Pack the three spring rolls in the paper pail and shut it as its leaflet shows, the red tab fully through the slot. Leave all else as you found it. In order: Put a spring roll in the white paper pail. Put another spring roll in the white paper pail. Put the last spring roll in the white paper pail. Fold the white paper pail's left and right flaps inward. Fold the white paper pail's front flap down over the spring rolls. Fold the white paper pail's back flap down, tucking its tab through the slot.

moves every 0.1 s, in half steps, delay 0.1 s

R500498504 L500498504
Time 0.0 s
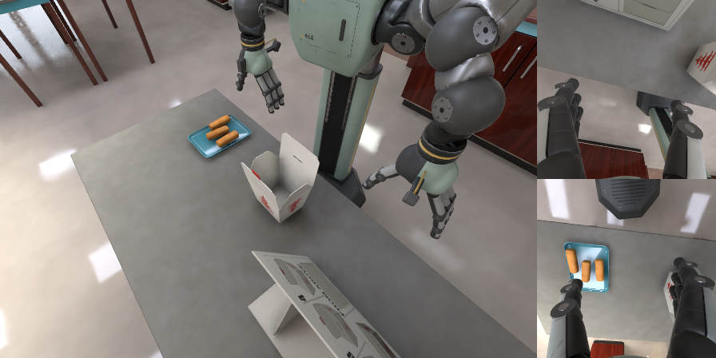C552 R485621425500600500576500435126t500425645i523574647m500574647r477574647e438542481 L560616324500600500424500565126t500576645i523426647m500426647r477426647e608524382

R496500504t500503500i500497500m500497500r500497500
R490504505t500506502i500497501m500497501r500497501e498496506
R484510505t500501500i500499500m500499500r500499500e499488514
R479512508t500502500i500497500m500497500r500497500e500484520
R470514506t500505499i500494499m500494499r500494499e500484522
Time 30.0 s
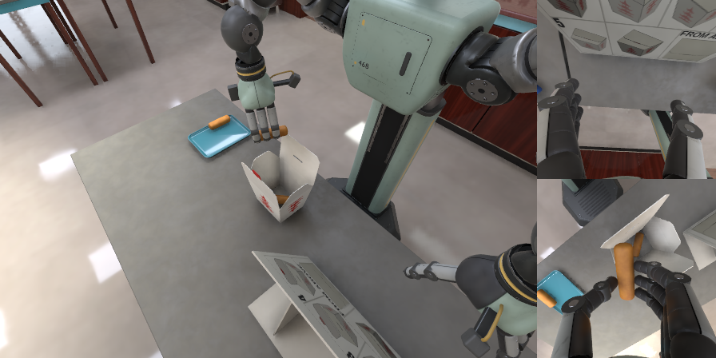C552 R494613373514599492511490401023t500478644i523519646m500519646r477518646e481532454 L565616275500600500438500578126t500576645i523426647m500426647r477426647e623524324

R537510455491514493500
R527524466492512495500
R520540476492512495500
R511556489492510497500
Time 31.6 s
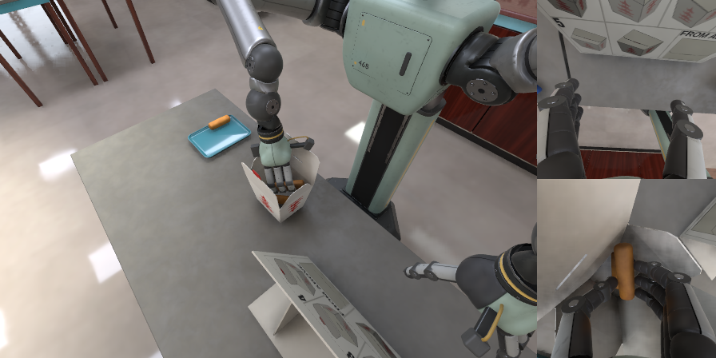C552 R502647361519596479493480402023t500478644i523519647m500519646r477518646e470556447 L565616275500600500438500578126t500576645i523426647m500426647r477426647e624524324

R500506502
R500510502e502502494
R500510504
R500510504i500497499m500499500
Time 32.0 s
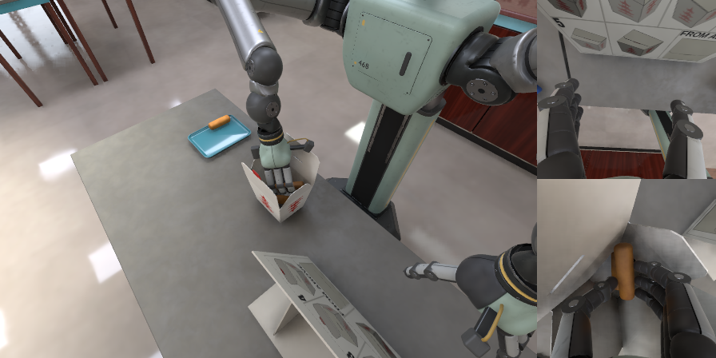C552 R502649361519596479493480402023t500478644i523519647m500519646r477518646e470556446 L565616275500600500438500578126t500576645i523426647m500426647r477426647e623524324

R500510504
R498510504
R500510504
R500510504
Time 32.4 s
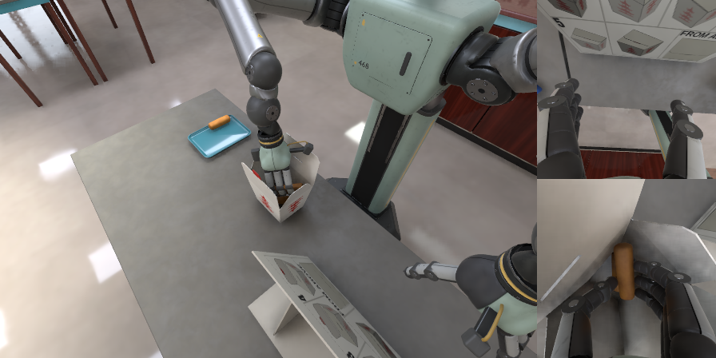C552 R502652361519596479493480402023t500478644i523518646m500519646r477518646e469558446 L565616275500600500438500578126t500576645i523426647m500426647r477426647e623524324

R500510502
R500506502
hold
hold
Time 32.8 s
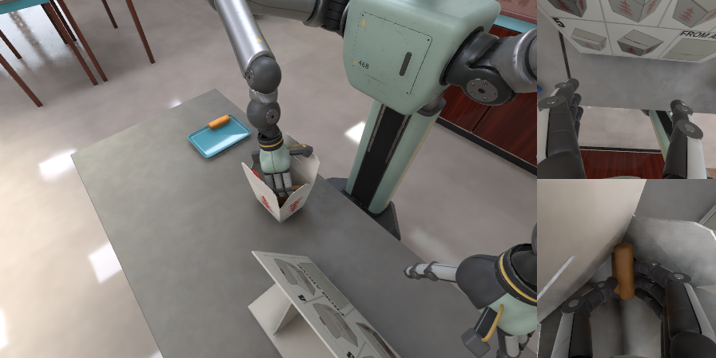C552 R502653361519596479493480402023t500478644i523518646m500519646r477518646e469559445 L565616275500600500438500578126t500576645i523426647m500426647r477426647e623524324

Rr500498499
Rt500502500i500499500r500499500
Rt500499500i500501500m500501500r500501500
hold
Rt500499500i500501500r500501500
Rt500499500i500501500m500502500r500501500
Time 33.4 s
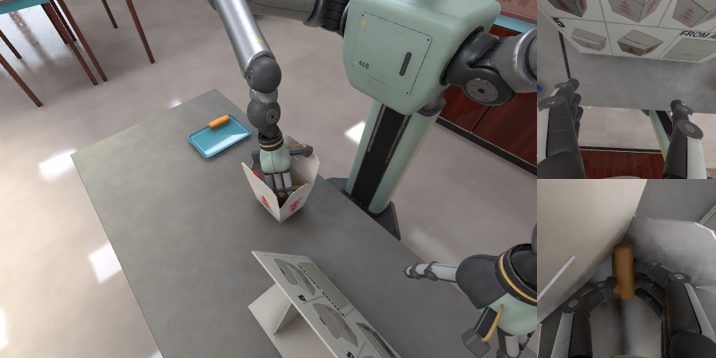C552 R502653361519596479493480402025t500477645i523519646m500520646r477519647e469559445 L565616275500600500438500578126t500576645i523426647m500426647r477426647e624524324

Rt500496500i500505500m500504500r500505500
Rt500497500m500504500
hold
Rm500502500
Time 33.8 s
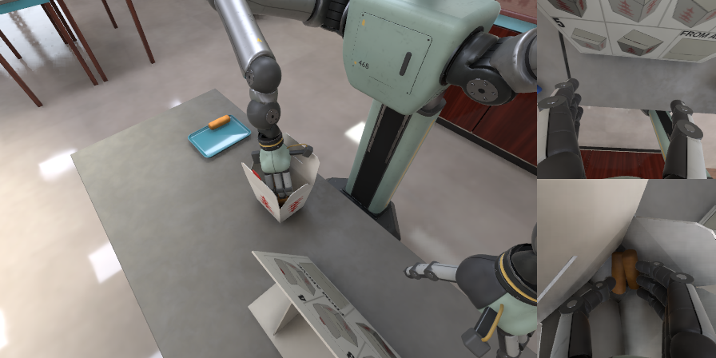C552 R502653361519596479493480402030t500475645i523523646m500523646r477523647e469559445 L565616275500600500438500578126t500576645i523426647m500426647r477426647e623524324

hold
hold
R500486504
R500472504
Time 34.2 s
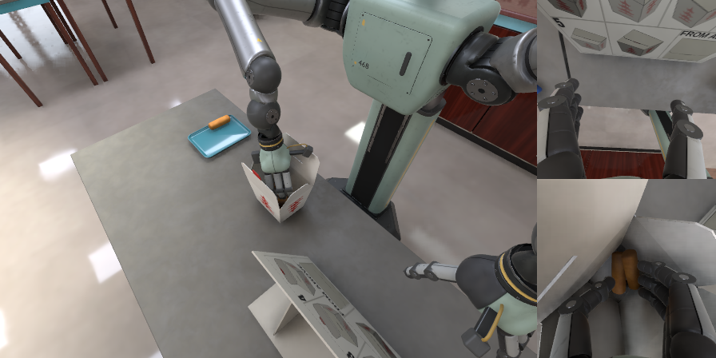C552 R502653361519596479493480402032t500474645i523524646m500524646r477524647e469559445 L565616275500600500438500578126t500576645i523426647m500426647r477426647e623524324

R500454504
R502442504e509468509
R500432502e513460509
R500426504502496500500
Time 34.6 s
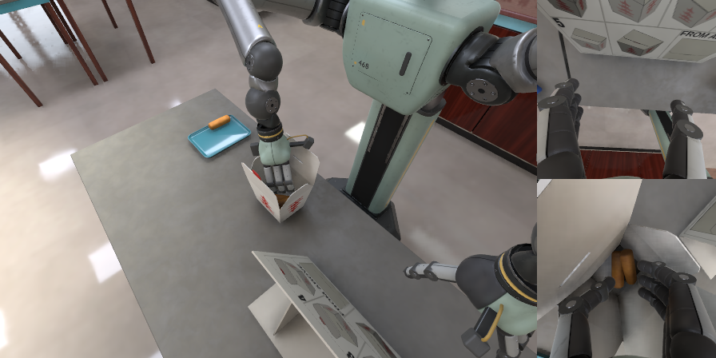C552 R502644362519596479493480402032t500474645i523524646m500524646r477524647e470554448 L565616275500600500438500578126t500576645i523426647m500426647r477426647e623524324

R501424508502492502500
R499426510504486504500
R497428510506482506500
R495434512509478507500e537448487
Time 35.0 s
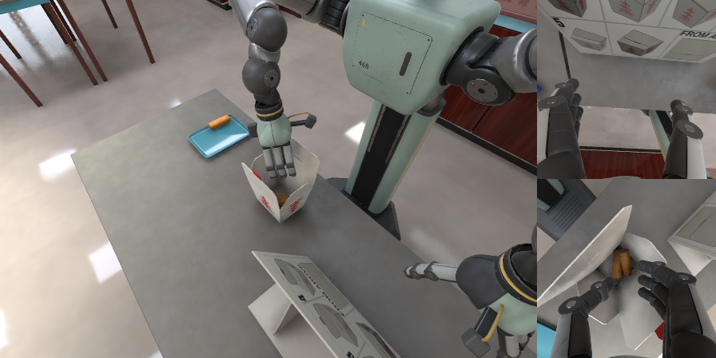C552 R502627363518597482501482402032t500474645i523524646m500524646r477524647e475543449 L565616275500600500438500578126t500576645i523426647m500426647r477426647e623524324

R490444521509476507500
R482456531509476507500
R473474544509478507500
R466488553507480510500
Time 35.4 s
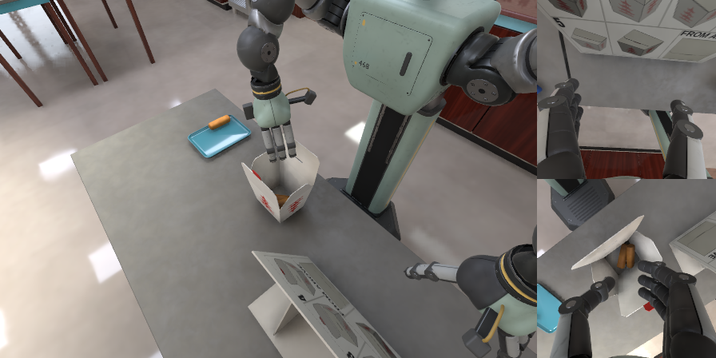C552 R499617367516598490517487402032t500474645i523524646m500525646r477524647e480535450 L565616275500600500438500578126t500576645i523426647m500426647r477426647e623524324

R460498559507480510500
R459504561507480510500e504484528
R459506561507480508500e504484530
R461504563507480508500
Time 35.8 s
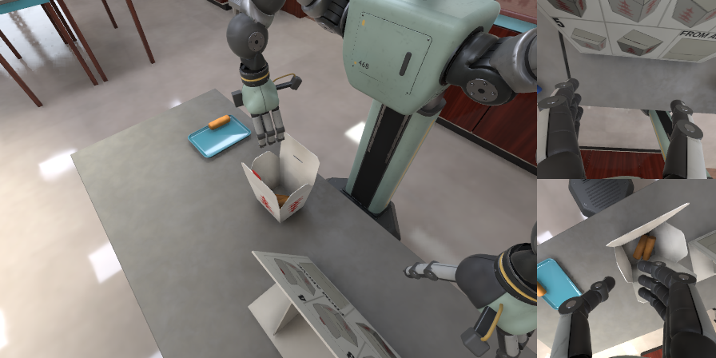C552 R490616380509600498534495406032t500474645i523524646m500525646r477524647e481530458 L565616275500600500438500578126t500576645i523426647m500426647r477426647e623524324

R465506563507484508500
R467512563507486508500t500499500
R465518563504488506500
R463522561502492504500
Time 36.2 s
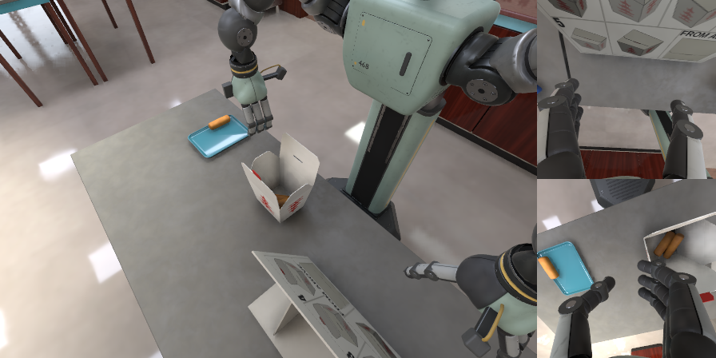C552 R483618391505600502544500410032t500474645i523524646m500525646r477524647e480529464 L565616275500600500438500578126t500576645i523426647m500426647r477426647e623524324

R461524563502494504500e489506541
R463524565504494504500i500501500m500501500r500501500
R467524563502494504500
R468524559502492504500
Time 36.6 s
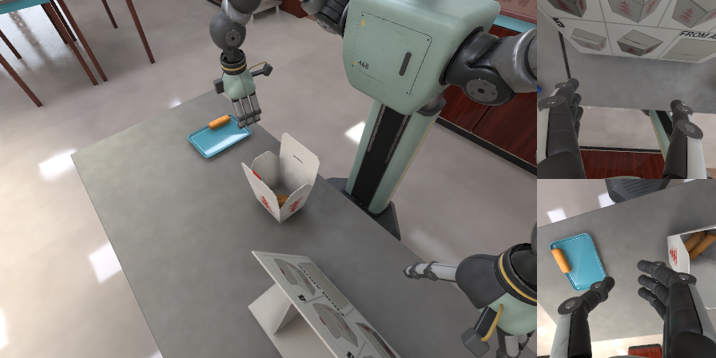C552 R473624406502600505550503413034t500473645i523525646m500525646r477525647e477532477 L565616275500600500438500578126t500576645i523426647m500426647r477426647e623524324

R467522561502492504500
R467522563504494504500t500499500i500501500
R467522563504494504500e497510536
R467522561502492504500e499510536
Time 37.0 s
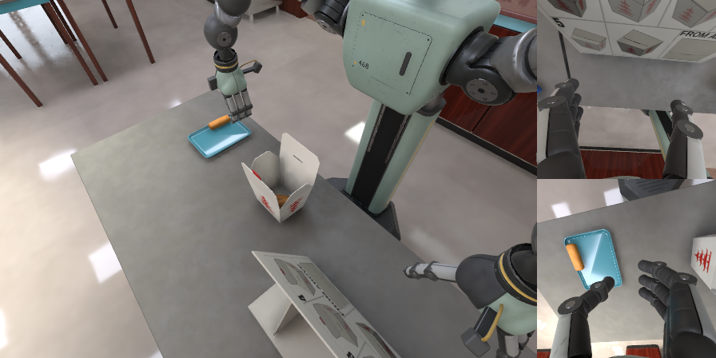C552 R467628417499600506554506416034t500473645i523525647m500525646r477525647e475535484 L565616275500600500438500578126t500576645i523426647m500426647r477426647e623524324

R469522561502492506500
R471524562502494504500m500501500r500501500
R469526565502494504500
R467526567502494504500
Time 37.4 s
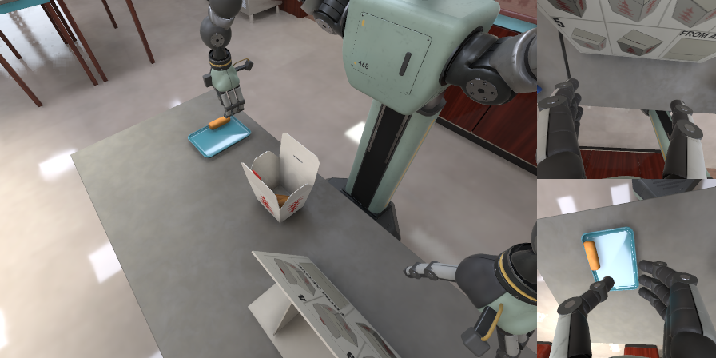C552 R459633430496600508558509419035t500473645i523526647m500526646r477525647e474538494 L565616275500600500438500578126t500576645i523426647m500426647r477426647e623524324

R469526563504494504500e499518538
R470528558504494504500t500499500e500516532
R470532550502494504500e498520526
R471540542502496504500e492528523
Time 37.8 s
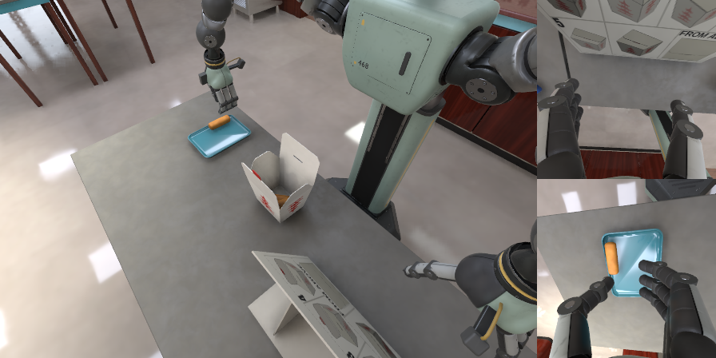C552 R451641445493599510562512423036t500472645i523526647m500526646r477526647e474544505 L565616275500600500438500578126t500576645i523426647m500426647r477426647e623524324

R478546532e483542517
R486548525500498502500e483546513
R491542517
R497530512
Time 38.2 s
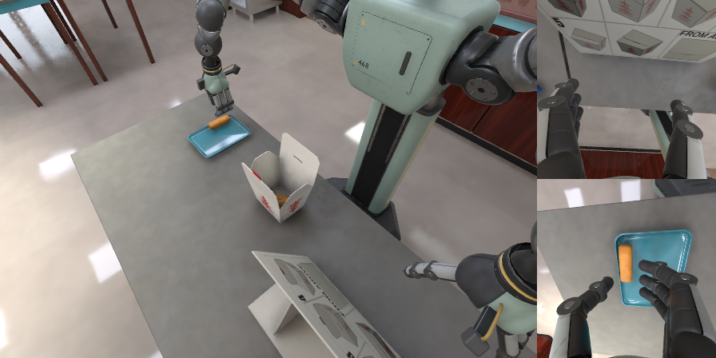C552 R446651451492599510563513424037t500472645i523526647m500526646r477526647e471552509 L565616275500600500438500578126t500576645i523426647m500426647r477426647e623524323

R503516508
hold
R502498500
hold
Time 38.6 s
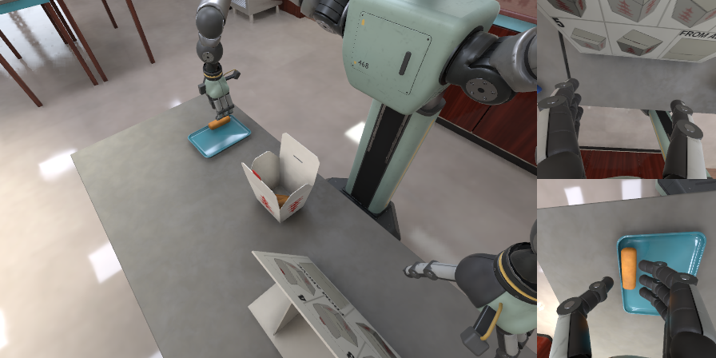C552 R446654452491599510563514424037t500472645i523526647m500526646r477526647e471553510 L565616275500600500438500578126t500576645i523426647m500426647r477426647e623524323

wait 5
R502498500
hold
hold
hold
R502500502
R502504502500502500500
